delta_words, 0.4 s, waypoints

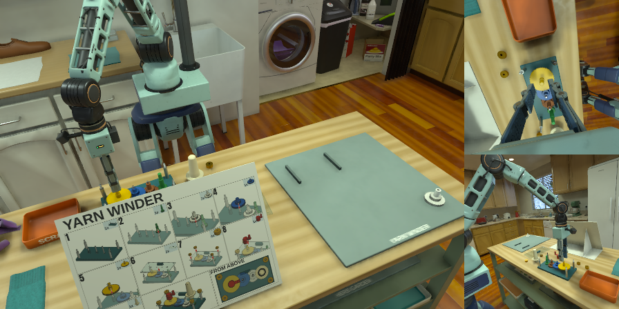R -379 631 721, 0 100 0, -44 0 90, 34. Base. Camera 740, -4 61 79, 100 6 0

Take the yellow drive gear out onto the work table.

R left 1 down 40 away 1 tipaway 0 B500500500
